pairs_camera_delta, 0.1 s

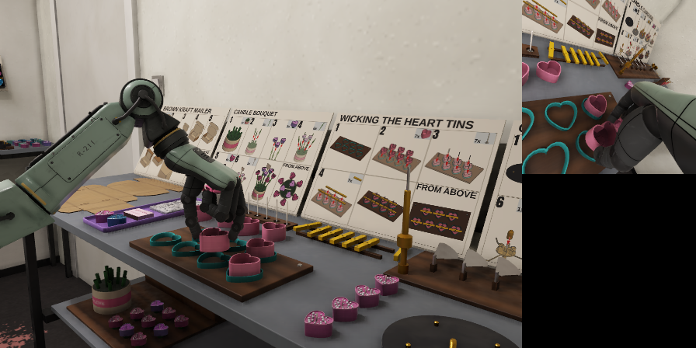R -83 103 820, 0 98 18, 99 2 -13, 30, tips 19 22 148, 19 88 150, 8 54 76, -14 52 68. Base. Camera 329, 0 -98 -19

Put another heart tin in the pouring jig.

position x=-1 y=+11 z=+2 rotation rx=-0.1 ry=+0.0 rz=+0.1 grip=-15 thumb thumb_x=+0 thumb_y=+11 thumb_z=-2 index index_x=+1 index_y=-11 index_z=-2 middle middle_x=+0 middle_y=+0 middle_z=+0 ring ring_x=+0 ring_y=+0 ring_z=+0 | base forward=+0 left=+0 turn_left=+0.0
